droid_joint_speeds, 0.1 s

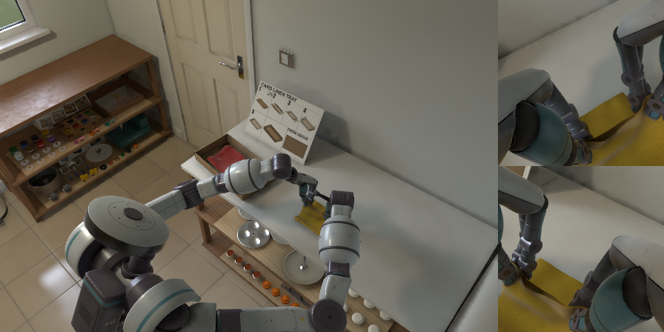R joints 109 43 -66 82 77 -69 29, 901 -199 878, -18 22 -96, 97 21 -13, 0, tips 21 46 155, 30 64 155, 6 62 155. L joints 101 13 -51 79 47 -83 46, 897 -88 877, -16 -23 -96, -98 14 13, 0, tips 21 -48 155, 31 -65 156, 6 -63 155. Torso joints 307. Base. Camera -57 -802 2293, 47 53 -71, 71 -70 -6

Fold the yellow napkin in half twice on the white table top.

[-0.01, -0.18, 0.00, -0.36, 0.10, -0.05, -0.20, 1.00, 0.000, 0.000, 0.000, 0.000, 0.000, 0.000, 0.000, 0.000, 0.000, 0.04, -0.12, 0.01, -0.36, 0.06, 0.05, -0.13, 1.00, 0.000, 0.000, 0.000, 0.000, 0.000, 0.000, 0.000, 0.000, 0.000, 0.000, 0.000, 0.000, 0.00]
